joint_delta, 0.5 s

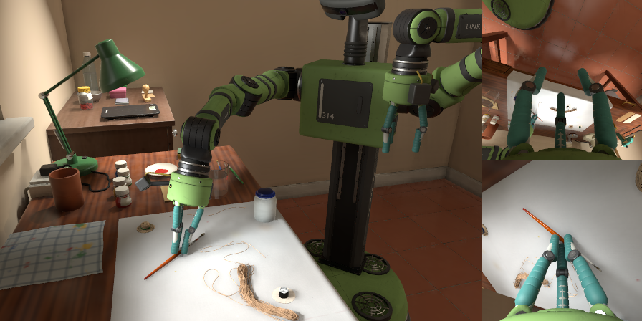R joints 95 3 -121 24 -67 61 50, 735 -138 767, 40 1 -92, -44 -87 -20, 11. L joints 142 43 -122 105 127 -89 54, 420 198 946, 0 0 -100, -6 100 0, 58. Torso joints 524. Camera 1219 288 1202, -80 -47 -37, -50 86 0

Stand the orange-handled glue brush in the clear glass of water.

R500501499503499498502497 L500500500499500500500500
